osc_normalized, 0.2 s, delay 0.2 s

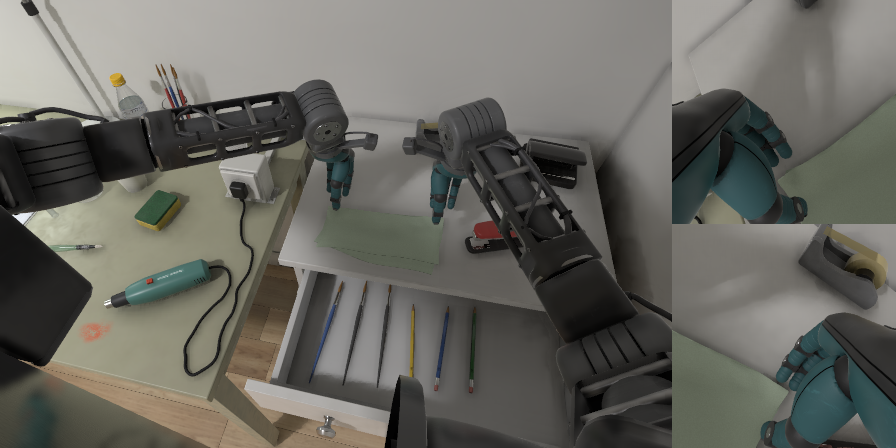R 562 -208 923, -36 1 -93, 93 1 -36, 40, tips 15 19 124, 21 74 125, 4 74 125, -12 75 122. L 560 -20 924, -36 0 -93, -93 0 36, 40, tips 15 -19 124, 21 -74 125, 4 -75 125, -12 -75 122. Base. Camera 70 -158 1523, 57 17 -80, 22 -97 -5

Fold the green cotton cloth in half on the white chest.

[-0.096, -0.024, 0.073, 0.000, -0.014, 0.000, 0.16, 0.000, 0.000, 0.000, 0.000, 0.000, 0.000, 0.000, 0.000, 0.000, 0.000, 0.000, 0.000, -0.098, 0.021, 0.074, 0.012, -0.016, 0.000, 0.16, 0.000, 0.000, 0.000, 0.000, 0.000, 0.000, 0.000, 0.000, 0.000, 0.000, 0.000, 0.000, 0.000, 0.000, 0.000]
